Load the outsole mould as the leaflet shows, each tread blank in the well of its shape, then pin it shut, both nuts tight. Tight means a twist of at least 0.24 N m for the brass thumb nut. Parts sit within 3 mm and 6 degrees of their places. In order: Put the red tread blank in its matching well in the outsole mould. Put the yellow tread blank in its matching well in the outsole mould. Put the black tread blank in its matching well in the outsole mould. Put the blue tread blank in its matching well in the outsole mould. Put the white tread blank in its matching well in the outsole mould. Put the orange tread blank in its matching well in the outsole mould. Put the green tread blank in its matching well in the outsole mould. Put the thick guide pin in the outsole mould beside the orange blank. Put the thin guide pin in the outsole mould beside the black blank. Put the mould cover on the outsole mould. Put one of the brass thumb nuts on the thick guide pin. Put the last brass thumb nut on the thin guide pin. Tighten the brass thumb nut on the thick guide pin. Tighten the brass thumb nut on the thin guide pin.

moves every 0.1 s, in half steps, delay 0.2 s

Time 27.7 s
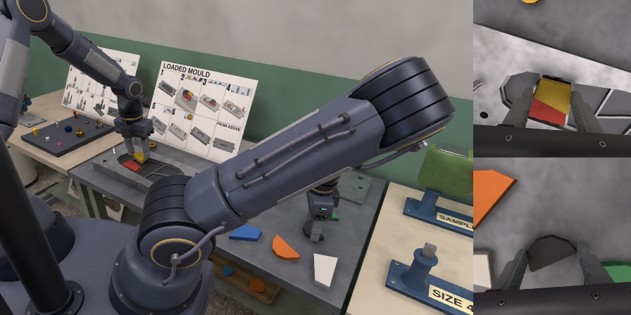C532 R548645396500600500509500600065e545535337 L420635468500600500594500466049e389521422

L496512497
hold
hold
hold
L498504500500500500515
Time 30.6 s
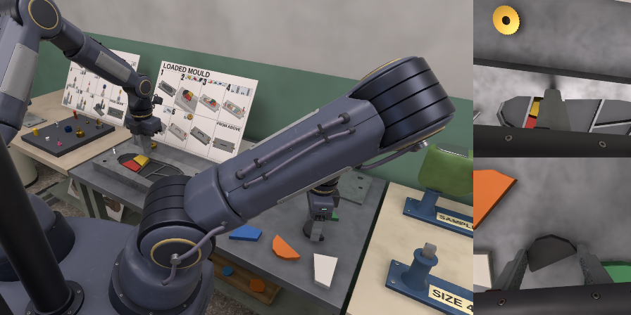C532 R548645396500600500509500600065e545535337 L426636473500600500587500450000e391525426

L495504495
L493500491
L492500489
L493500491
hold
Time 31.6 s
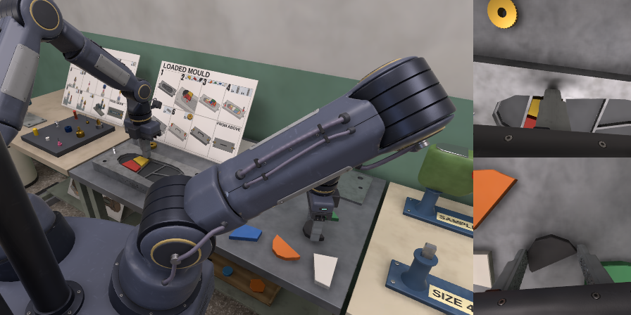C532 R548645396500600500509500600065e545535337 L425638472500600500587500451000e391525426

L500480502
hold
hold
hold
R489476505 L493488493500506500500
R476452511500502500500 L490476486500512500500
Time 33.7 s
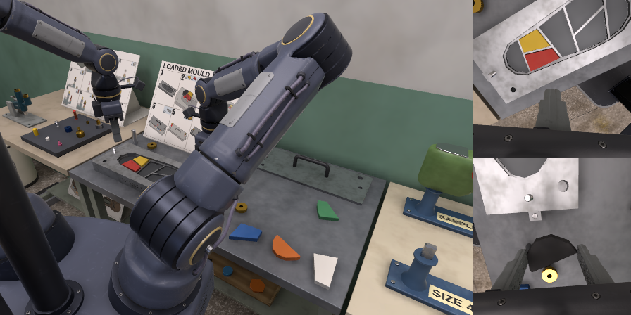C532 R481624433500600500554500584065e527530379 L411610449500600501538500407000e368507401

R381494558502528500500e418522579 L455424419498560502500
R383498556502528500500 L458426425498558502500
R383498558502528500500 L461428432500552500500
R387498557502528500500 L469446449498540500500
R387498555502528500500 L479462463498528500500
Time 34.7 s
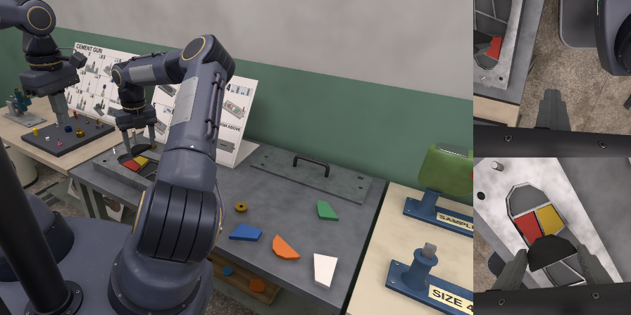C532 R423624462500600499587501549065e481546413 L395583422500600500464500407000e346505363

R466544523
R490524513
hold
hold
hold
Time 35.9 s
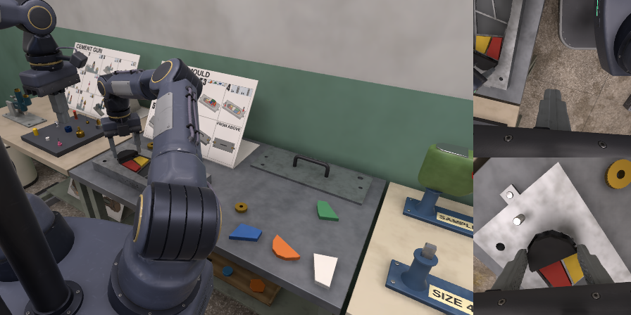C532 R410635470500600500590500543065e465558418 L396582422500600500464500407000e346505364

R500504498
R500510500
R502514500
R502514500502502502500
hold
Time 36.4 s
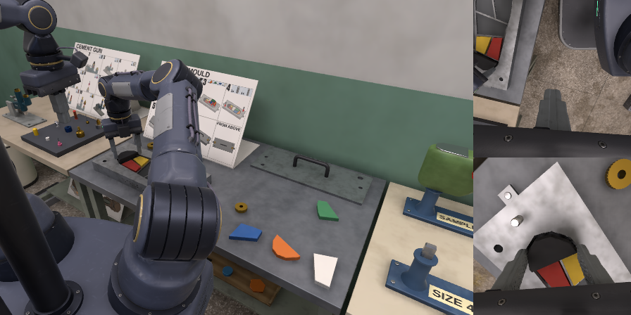C532 R410636471500600500590500543065e465558418 L396582422500600500464500407000e346505364

hold
hold
R501498496500500500514
R501498496500500500508
hold
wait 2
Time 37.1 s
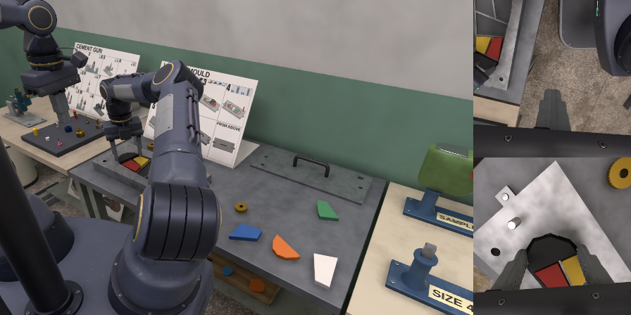C532 R410638471499600500591501542070e466559418 L396582422500600500464500407000e346505364

hold
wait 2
R511478495
R526458490
R548452473500504500500
R565464455500508500485
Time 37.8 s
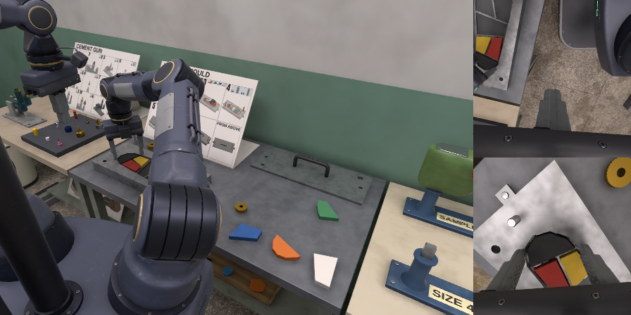C532 R411636471499600500591501542073e466558418 L396582422500600500464500407000e346505364

R577474444500512500500e586446476
R581482439498514500500
R586490434498516500500 L500498498
R589494430498516500500 L503498496500502500540
R596494423500518500500 L519506493500508500540
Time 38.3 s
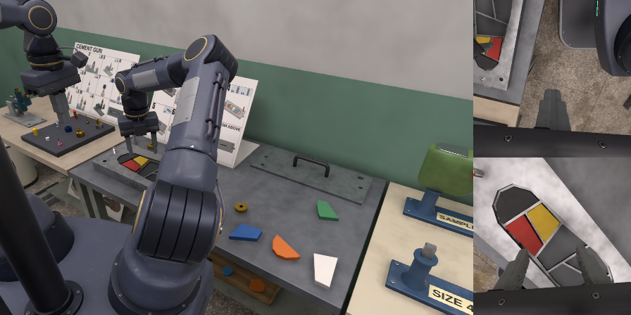C532 R429628459499600501594501534058e485544412 L396582422500600500464500407000e346505364

R600492419500518500500e584450437 L540516488500518500540
R607494418498518500500e583456431 L563530483500530500540
R609498419498518500500e578458424 L582538479500538500540
R609496417498520500500e569458415 L592544475500544500540
R607494416498518500500 L597544473502546498540
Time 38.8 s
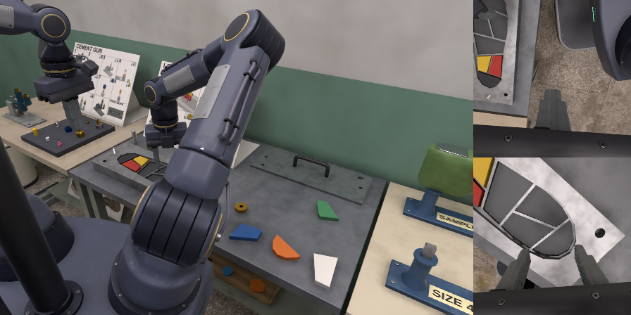C532 R454627439499600501598501519058e505531397 L405587419500600500450500413000e348504369

R605496416498518500500 L599546470502548498540
R603498416498518500500 L602548468500550498540
R601500417498518498500 L604548468500550500534
R600502419500518498500 L603548470500548500500
R601502417500518500500 L605548471500548498500
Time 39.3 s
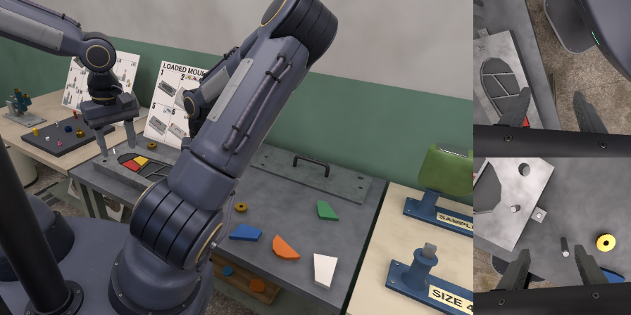C532 R481627418499600500600501503058e520520373 L430599413500600500419500441062e363503388

R601500417498516500500 L603546470500548498500
R601500415498516500500 L603544472500548498500
R601500415498518498500 L603546472500548498500
R601502415500518498500 L603546470500548498500
R596502419500516498500 L601544470500546498500
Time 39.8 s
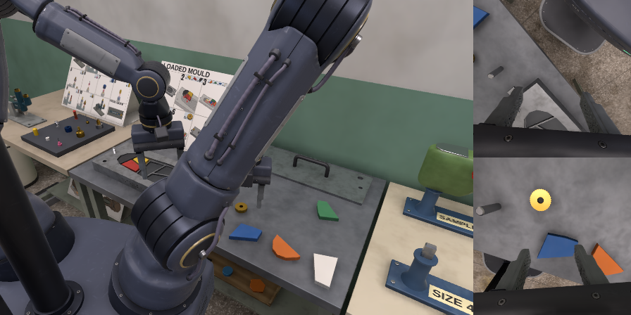C532 R507628397499600500599501487058e520512347 L457611405499600500402499480075e389509404

R594504421498514500500 L601546470500546498500
R587504428498514500500 L601548472500548498500
R580506435500512498500 L603550474500548498500
R569506441500512498500 L602546476500548498500
R562508446498510498500 L594542475500546498500
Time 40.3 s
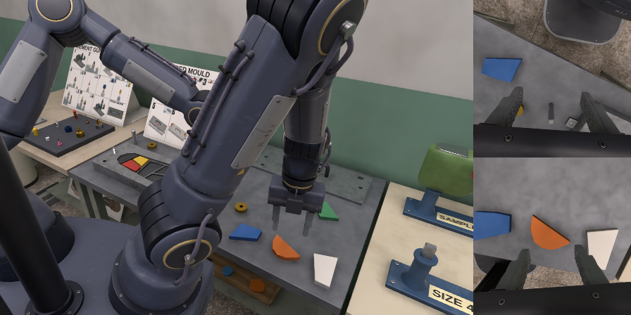C532 R532629377499600500596501473058e513507334 L484624398499600500403499523075e416522410

R558512450498510498500 L582536477500540498500
R548520460e527514494 L563528483500532498500
R532524472500504500500 L542518488500522498500
R518516484 L523510495
hold
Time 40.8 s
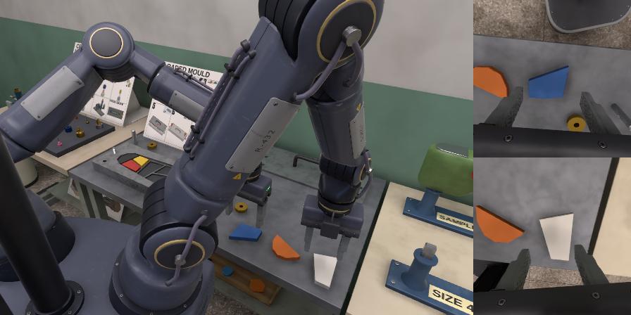C532 R547633365500600500594500466058e516509333 L505634392500600499416500554075e436538409

hold
hold
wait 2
R496498499 L496498499
R494498501
L496498499
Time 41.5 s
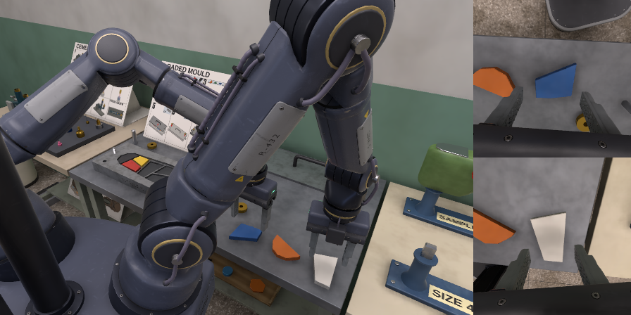C532 R548634364500600500594500466058e518510332 L507635392500600500418500557075e438541408

hold
hold
R496522497 L496522501502502500500
R496546497 L495544503
R496554497 L495552503
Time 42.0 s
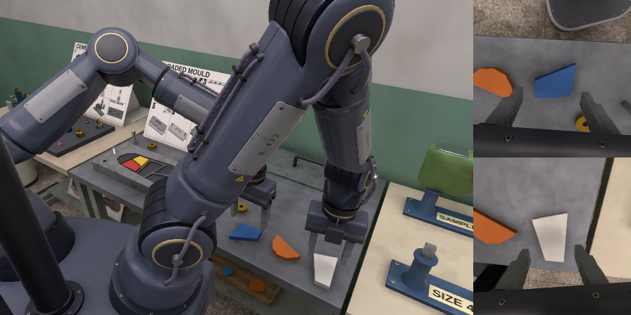C532 R548634364500600500594500466058e518510332 L507634392500600500418500557075e438541408

R499542496 L498540502
R496524497 L496524499
hold
hold
R498498498500500500460 L498498500500500498460
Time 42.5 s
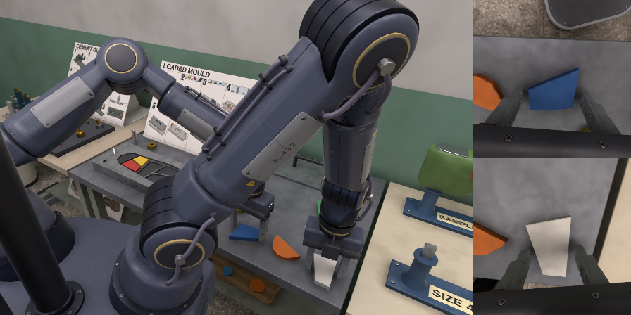C532 R548645364499600500594500466058e527516335 L506645392500600500418500557075e441545409

R498498498500500500460 L498498500500500498460
R498498498500500500460 L498498500500500500460
R498498500500500498460 L498498498500500500460
R498498500500500498490 L498498498500500500490
R498498500500500500490 L498498498500500500490
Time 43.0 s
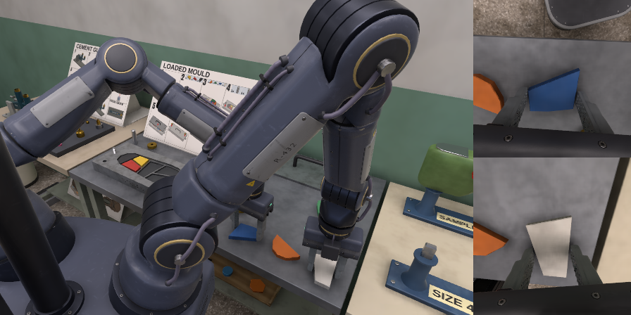C532 R548645364500600500594500466045e527516335 L506645393500600500418500557061e441545409

R498500498500502500490 L498498500500500500490
hold
hold
R498498498500500500500
hold
hold
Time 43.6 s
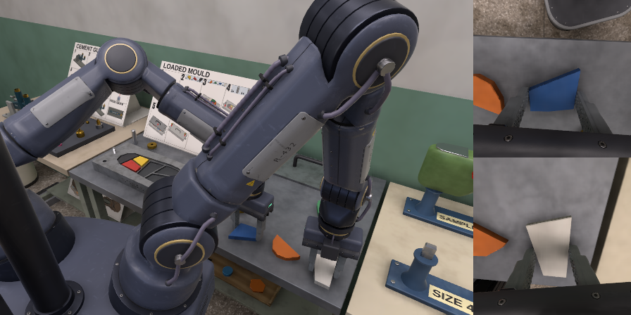C532 R548645364500600500594500465044e527516335 L506645393500600500418500557061e441545409

hold
L490476503500498500500
L479456505500492500500
L464450509500476500500
L452460513500460500500
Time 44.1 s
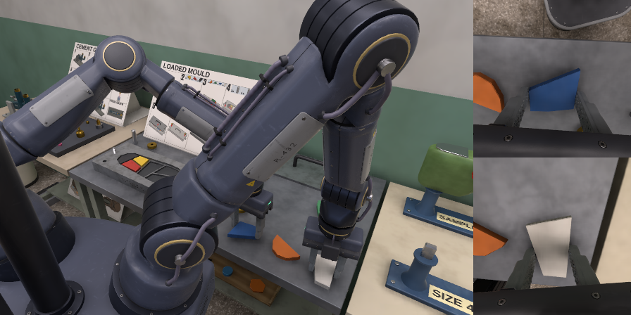C532 R548645364500600500594500465044e527516335 L505642393500600500417500556061e440544409

L443472516500448500500
L439478516500444500500
L435484517500438500500
L431486516500432500500
L420486521500422500500
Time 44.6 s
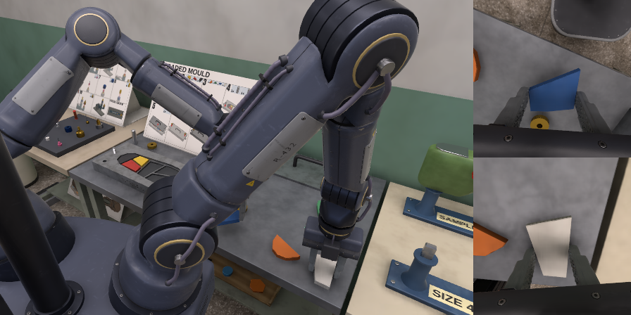C532 R548645364500600500594500465044e527516335 L493634397501600500402501520061e430532410

L416484524500418500500
L415484530500414500500
L418484535500412500500
L425488542500412500500
L430490549500412500500
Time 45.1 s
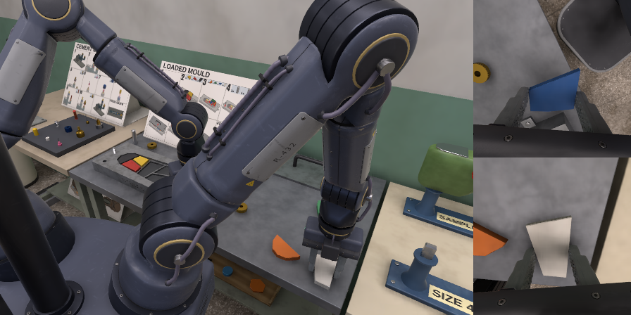C532 R548645364500600500594500465044e527516335 L472630404501600501413501450061e416519407

L436496553500412502500
L437500560500412500500
L440504564500412500500
L444508567502414500500
L452508568502420500500
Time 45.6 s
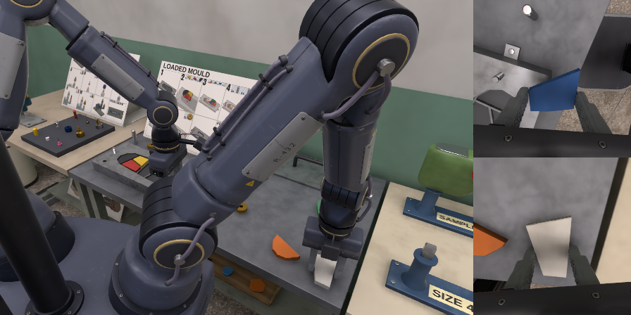C532 R548645364500600500594500465044e527516335 L455629417500600501475501403061e405513405

L461506561502430500500
L471504548500446498500
L477504533500460500500
L484502524502470500500
L487502520502476500500
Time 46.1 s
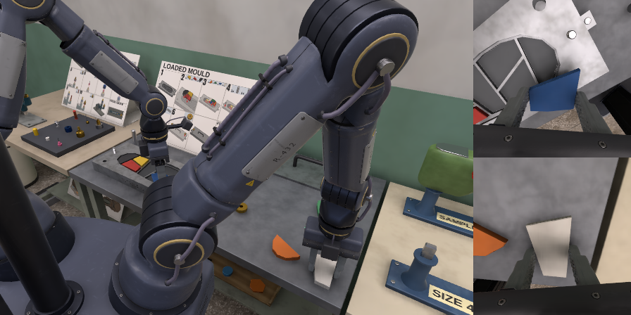C532 R548645364500600500594500465044e527516335 L445631433500600501536501407061e402512406

L487502520500478498500
L483502522500478498500
L485500520500478500500
L487500518500476500500
L487502518500476500500
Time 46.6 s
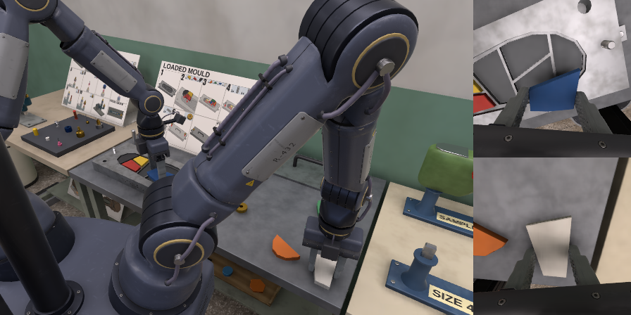C532 R548645364500600500594500465044e527516335 L442632438500600502555502417061e401513407

L485504518500478500500
L486508516500480500500
L488512514500484498500
L493508509502490498500
hold
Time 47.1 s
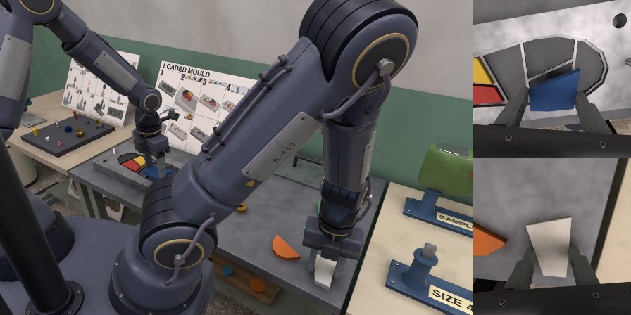C532 R548645364500600500594500465044e527516335 L439634443499600501571501429061e402514409

hold
hold
L498508498
L498516498
L498518498
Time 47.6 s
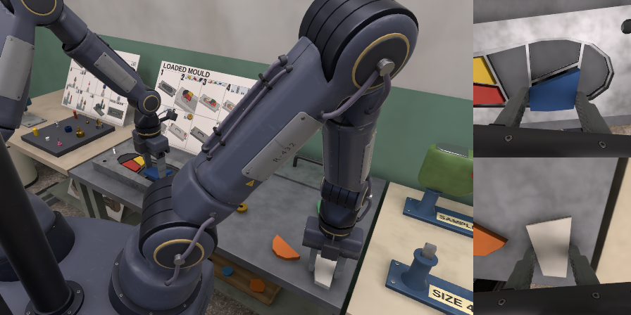C532 R548645364500600500594500465044e527516335 L439635444500600502573502431061e402515409

L498516498
hold
hold
hold
L498498500500500502514
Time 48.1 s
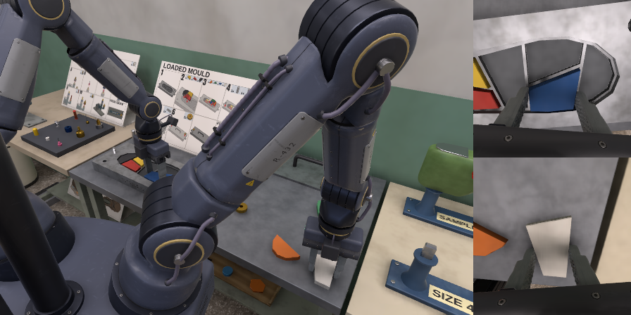C532 R548645364500600500594500465044e527516335 L439638444500600502573502431061e404517411

L498500500500500502508
hold
hold
hold
L498498498
hold
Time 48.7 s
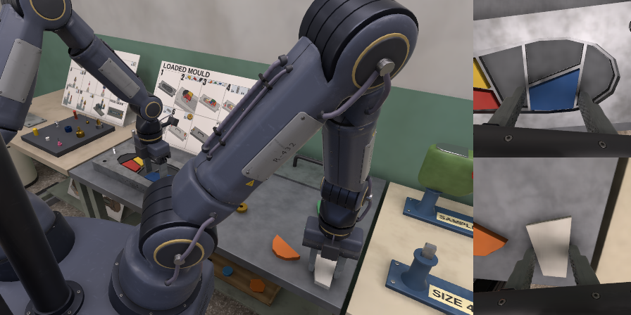C532 R548645364500600500594500465044e527516335 L439639444499600502573502431069e405517411

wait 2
R491478505 L488484500
R484454516 L475472503
R465434531 L459468502
R447432545 L451474503
R427446558500502500500 L449478503
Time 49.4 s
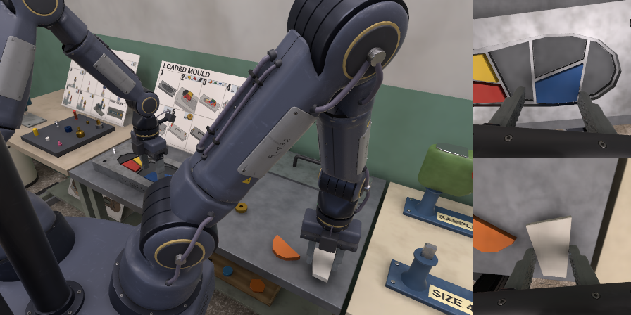C532 R546639366500600500594500465044e524513335 L436635444499600502573502431069e402515410

R413464568 L447482501
R405478573500502502500 L447482501
R400484575502502502500 L443482502
R398486574502504502500 L435478505498500500500
R398486574e522514542 L423474505
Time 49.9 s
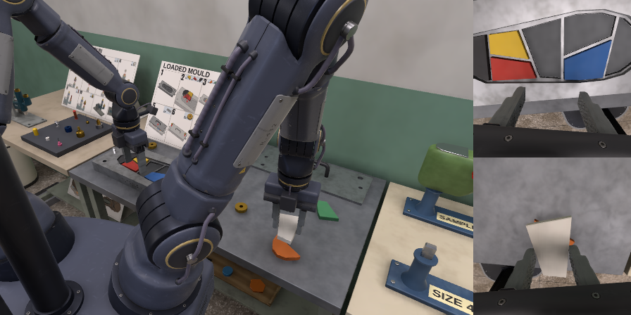C532 R526629382500600499593500464044e514508336 L423630445499600502573502431069e392511407

R396488576500504500500e528520557 L402468508
R394490578 L383464510
R392490577502504500500 L377462511498500500500
R390490577502504502500 L386466508
R394492578502506502500 L412472506
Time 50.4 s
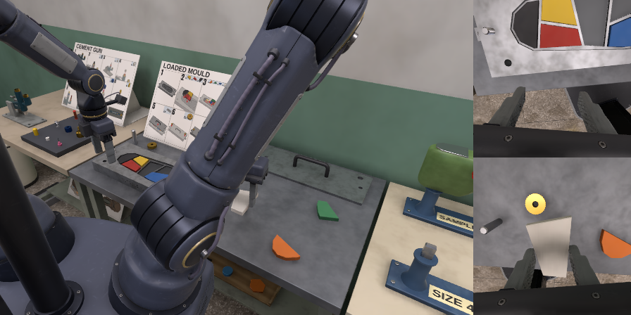C532 R500626402500600499592500461044e519511348 L399622447499600501573501431069e375507401

R396496578 L441480504500500500500
R398496578502506500500 L471488502
R400494577502506500500e464532598
R396494576500506500500e454534594
R395498572500506502500e445536587
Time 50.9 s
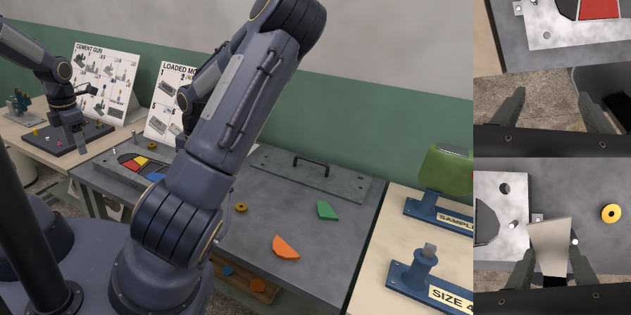C532 R472624423500600500590500457044e516518373 L382617449500600500572500431069e363505394

R395500570502506502500e434536581
R399502570502506500500e431536575
R410506564502504500500e432538565
R415512561502504500500e433542557
R425524558502504500500
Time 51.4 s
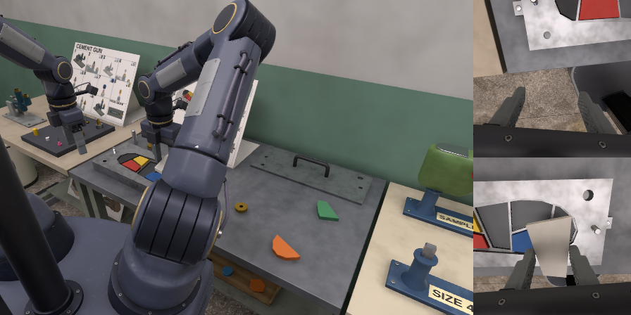C532 R446625441500600499588500452044e501527396 L382617449500600500572500431069e363505394

R438538554
R460542541 L500498498
R478536525
R492522513
hold
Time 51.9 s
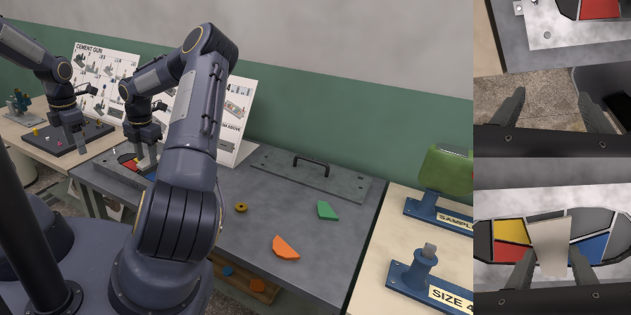C532 R430633455500600500587500450044e485538409 L382617449500600500572500431069e363505394

hold
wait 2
R500498498
R503498496 L503498496
hold
hold
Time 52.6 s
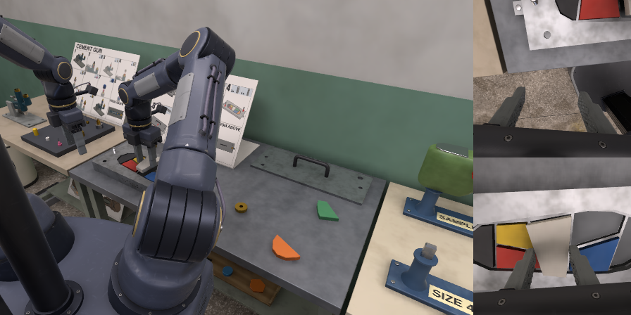C532 R429635456500600500587500450044e483540410 L382617449500600500573500431069e363505394

L502500498
hold
hold
R500504498500502500500
R500512498
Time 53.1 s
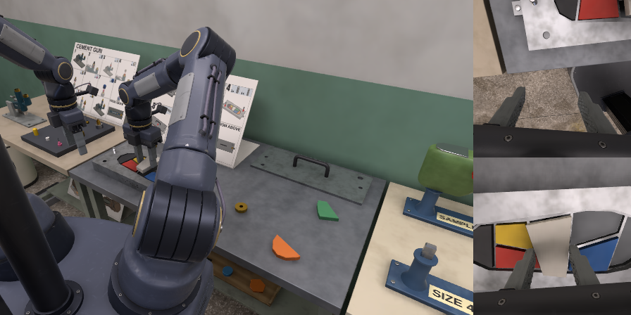C532 R430635456500600500587500450044e483540410 L383617449500600500572500431069e363505394

R501516496
R501516496502500500500
R501510496
hold
hold
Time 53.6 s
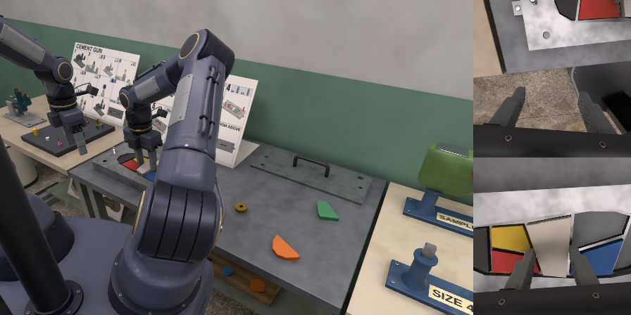C532 R430638455499600501586501450044e483541411 L383617449500600500573500431069e363505394

hold
R502498498500500500514
R502498498500500500508
hold
hold
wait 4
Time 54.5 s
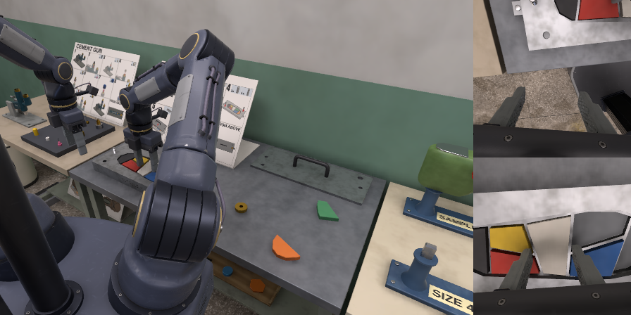C532 R430638455500600501586501450052e483542411 L383617449500600500573500431069e363505394

R511476492 L520500487500508500485
R525452483500498500500 L542504474500516500500
R552440475500490500500e553460467 L571506458500526500500
R573448468500480500528e572464462 L588510448500534500500
R592466467500468500500 L601512444500540500500
R598484466500462500500 L604514440500542500500
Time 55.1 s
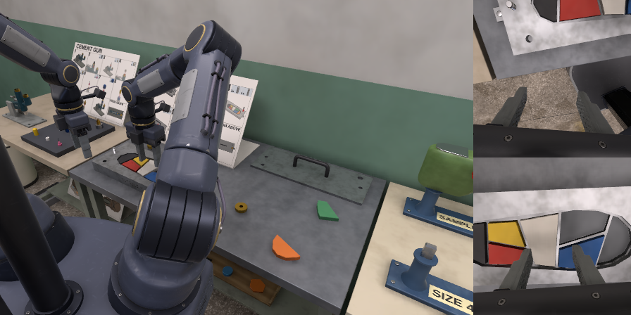C532 R435631453500600501588501452052e488536407 L390618444500600500565500424058e365505394

R606496465500456500500 L606514440500542500500
R610500463500452500500 L606514436500542500500
R614502464498450498500e580496447 L606514438500542498500e567504512
R618502466498450498500e579500443 L606512438500542498500
R620502465500448500500e576500436 L610510439500544498500
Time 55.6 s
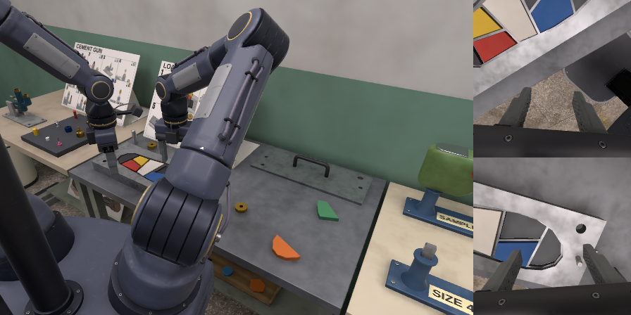C532 R460627444499600501599501485080e509530395 L417622429499600500533500406054e376505397

R614502464500450500500e566498433 L607508441500542500500
R613504462500450498500e558500434 L607508441500542500500
R615504462500448498500 L609508443498542498500
R619506462500448498500 L611510445498542498500
R618508464498448498500 L611512447500542498500
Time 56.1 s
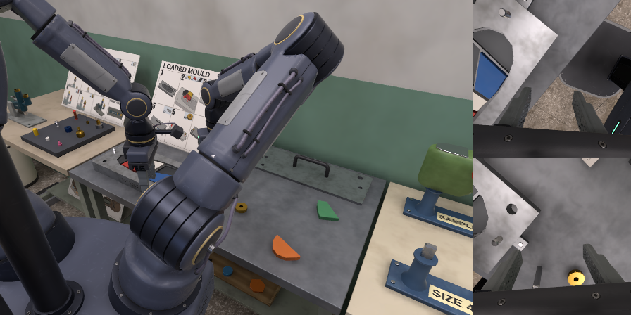C532 R490628435499600501596501529080e527529378 L444625414499600501496501400054e396507398

R614510466498448500500 L610512449500542498500
R614510466500448500500e540518443 L612512449500542500500
R618512464500448498500e539520441 L614512450500544500500
R616512464500450498500e534522448 L612512451500542498500
R618512466500448498500e531526452 L613512456500542498500
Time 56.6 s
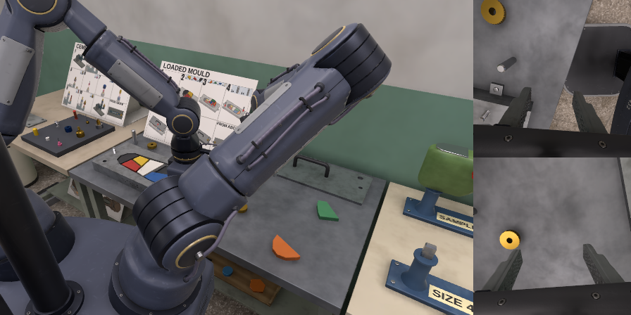C532 R521630426499600500573501569080e538531361 L474628401500600500459500409054e417515399

R616512468500448498500 L613512460500542498500
R611512469500450498500 L613514458500542498500
R601508470500456500500 L611514457500542498500
R576504477500466500500 L605514458500540498500
R553502483500476498500 L597512459500536498500
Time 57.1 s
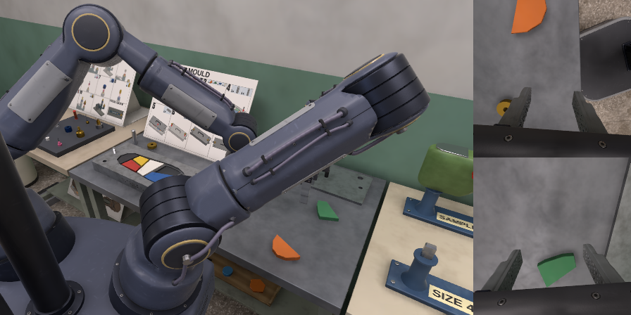C532 R551634418500600500536500593080e546537349 L503632389500600500428500430054e438530396

R525500492500486498500 L573508470500528498500
L545502482500518498500
L523500491500510498500
hold
hold
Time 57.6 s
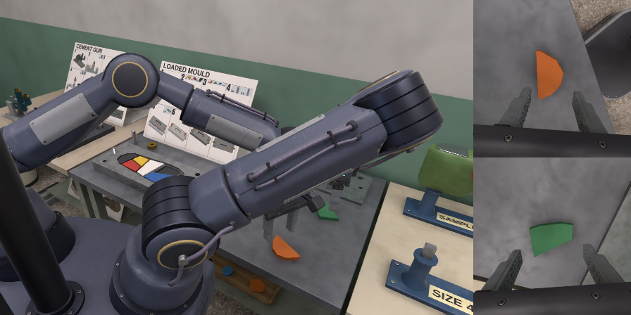C532 R563635414500600500517500599080e549541346 L525635381500600500412500453054e452547389

hold
L498496500500500500500
hold
R496496499
hold
